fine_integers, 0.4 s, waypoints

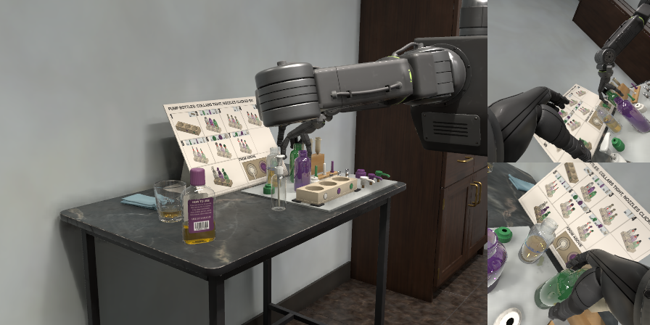R 608 -139 90, 0 0 -100, 94 34 0, 68, tips 13 -1 105, 20 80 106, 5 80 105, -8 34 55, -17 33 50. L 476 136 220, 47 -43 -77, -57 51 -64, 80, tips 13 7 104, 18 -86 105, 3 -85 106, -11 -86 103, -24 -86 87. Base. Camera -310 1153 397, 65 -73 -20, -75 -66 -1
60806,-13907,8993,17978,25759,24,6797,1258,-85,10465,2042,7986,10575,538,7959,10532,-808,3388,5547,-1743,3290,4998,47562,13568,22031,-11093,24839,-9026,7998,1270,688,10437,1817,-8605,10531,349,-8535,10571,-1094,-8551,10253,-2353,-8560,8701,0,0,0

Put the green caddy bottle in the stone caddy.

60811,-13909,8998,18090,25691,-29,4501,1267,1155,10472,1971,6787,10580,535,6949,10534,-814,3371,5449,-1722,3292,5012,47589,13566,22013,-11091,24832,-9046,7984,1334,722,10461,1812,-8603,10543,352,-8552,10569,-1091,-8568,10249,-2340,-8566,8735,-7,-21,-1
